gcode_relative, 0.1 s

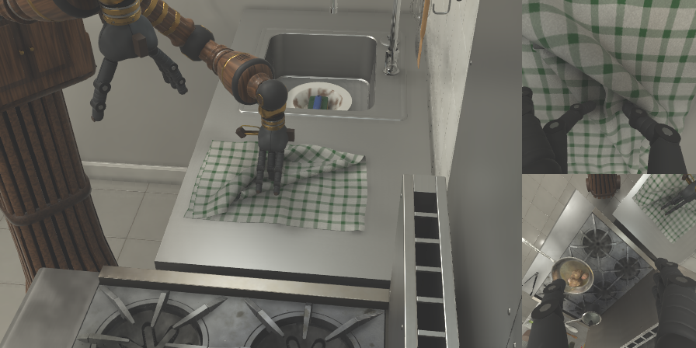R 666 28 583, 0 0 -100, 0 100 0, 126, tips 0 -75 145, 23 74 147, 0 74 147, -23 74 147. L 447 468 52, 0 0 -100, -67 74 0, 39, tips 0 29 145, 23 -103 129, 0 -27 147, -23 -102 129. Camera 1598 -367 1225, -63 43 -64, 59 80 -4

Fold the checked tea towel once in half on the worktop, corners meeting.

T2 G91 G1 X0.2 Y0.2 Z-0.3 A0.0 B0.0 C0.0 S38.8
